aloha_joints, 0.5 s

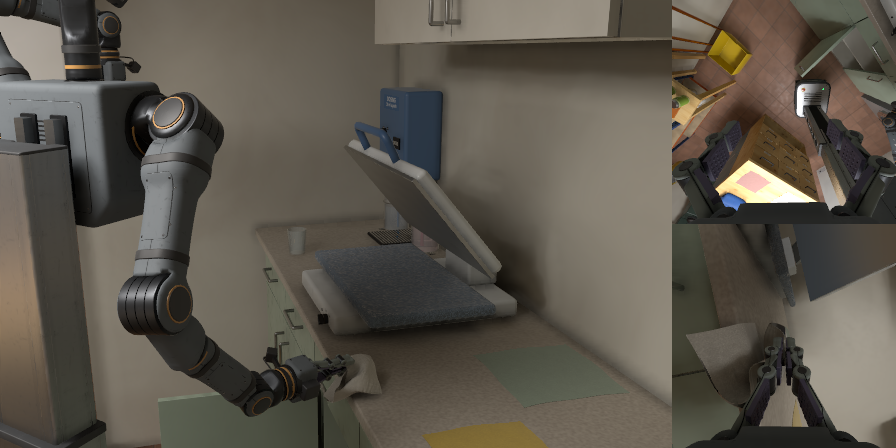R joints -38 12 84 -141 -44 -92, 337 -367 52, 94 -34 -5, -5 -29 96, 2. L joints 3 145 111 144 -76 12, 402 338 519, 0 0 -100, 0 -100 0, 106. Torso joints 936. Camera -775 -1001 685, 84 49 -25, 50 -86 -1
[0.057, 2.525, 1.940, 2.505, -1.328, 0.217, 1.00, -0.667, 0.204, 1.459, -2.459, -0.776, -1.601, 0.02, 0.936]

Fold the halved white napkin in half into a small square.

[0.057, 2.526, 1.941, 2.506, -1.327, 0.216, 1.00, -0.646, 0.123, 1.579, -2.051, -0.590, -2.174, 0.00, 0.936]
